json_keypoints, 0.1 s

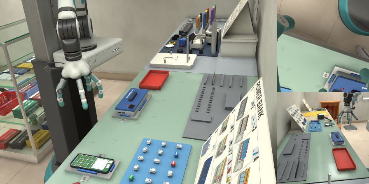R 302 -323 889, 0 0 -100, 39 92 0, 133, tips 0 -75 147, 112 -36 130, 44 60 147, -44 60 147, -112 -36 130. Base. Camera 972 -1015 1343, -46 77 -44, 87 48 -7
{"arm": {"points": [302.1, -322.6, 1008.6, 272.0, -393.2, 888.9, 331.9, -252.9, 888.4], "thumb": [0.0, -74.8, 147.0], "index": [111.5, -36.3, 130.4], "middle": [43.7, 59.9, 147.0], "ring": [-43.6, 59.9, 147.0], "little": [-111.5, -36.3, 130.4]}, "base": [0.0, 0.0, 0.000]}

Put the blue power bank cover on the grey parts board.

{"arm": {"points": [321.4, -289.2, 1001.1, 284.0, -347.5, 881.4, 358.3, -231.5, 880.9], "thumb": [0.0, -69.8, 147.0], "index": [113.3, -36.9, 129.4], "middle": [37.7, 50.9, 147.0], "ring": [-37.6, 50.9, 147.0], "little": [-113.3, -36.9, 129.4]}, "base": [-0.3, 0.2, 0.000]}
